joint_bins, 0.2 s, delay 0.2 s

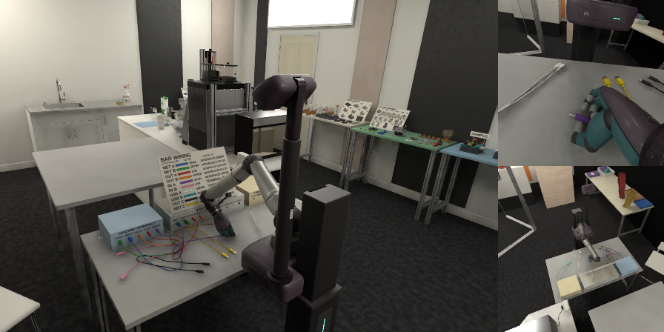R joints 14 71 29 70 150 -93 49, 479 -42 4, -15 -44 -88, -95 32 0, 12, tips 17 28 106, 18 66 108, 6 44 74, -10 40 66, -21 39 59. Torso joints 704. Base. Camera -656 796 901, 73 -59 -34, -62 -78 4

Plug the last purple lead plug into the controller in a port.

128 128 129 128 127 128 128 32 128 128 128 128 128 128 128 128 128 128 128 128 128 128 128 128 128 128 128
